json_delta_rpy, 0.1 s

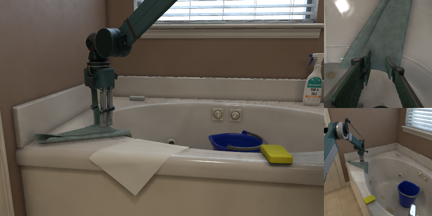R 1125 246 551, 0 0 -100, 95 31 0, 40. Camera 129 692 847, 78 -59 -23, -60 -80 0

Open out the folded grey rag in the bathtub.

{"arm": {"position": {"x": -10.1, "y": -3.7, "z": 3.4}, "rotation": {"roll": 0.1, "pitch": -0.2, "yaw": 3.6}, "grip": 0.26}}
